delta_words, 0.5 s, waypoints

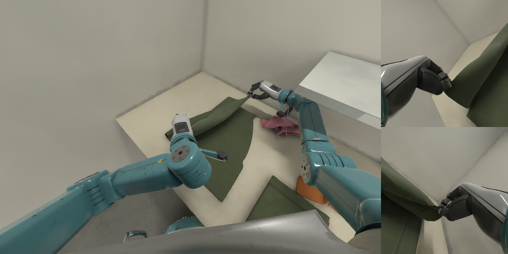R 305 443 550, -38 79 49, -49 -62 62, 0, tips 15 45 122, 21 56 126, 3 51 124. L -31 385 281, -11 91 41, 22 42 -88, 0, tips 16 -41 123, 21 -52 125, 7 -50 124. Base. Head -8 52. Camera 556, 0 79 62, 100 0 0

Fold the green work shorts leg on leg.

R left 2 down 1 away 1 tipnear 1t504532482i498474487m502490495 L left 2 down 1 away 2 tipaway 0t504466481i498526486m498508495 B501501500
